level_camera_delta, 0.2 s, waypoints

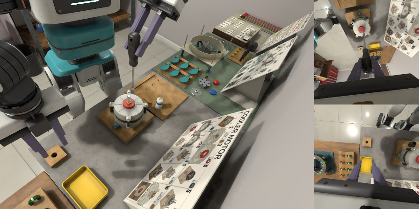R -209 453 209, 0 100 0, 69 0 72, 39. L -26 296 445, -40 78 -48, 76 -1 -65, 33. Base. Camera 654, 10 76 64, 99 -13 0

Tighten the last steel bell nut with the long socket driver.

R500500500500500500500 L481499498501464501467 B500500500
